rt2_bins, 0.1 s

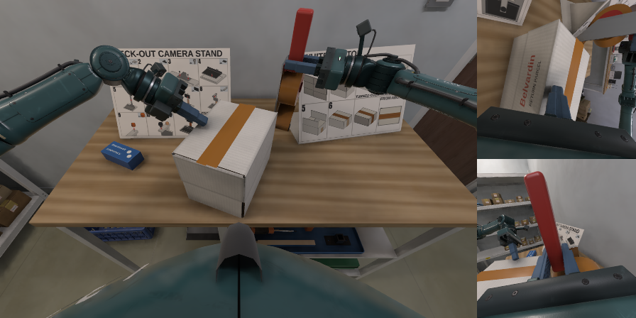R 622 -132 1151, 39 92 0, 92 -38 9, 22. L 510 92 1055, 6 -75 -66, -27 -64 72, 0. Base. Head 0 48. Camera 108 0 1358, 67 0 -74, 0 -100 0

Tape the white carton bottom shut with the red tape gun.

0 137 135 130 131 136 128 255 128 128 128 128 128 128 255 128 128 128 128 128
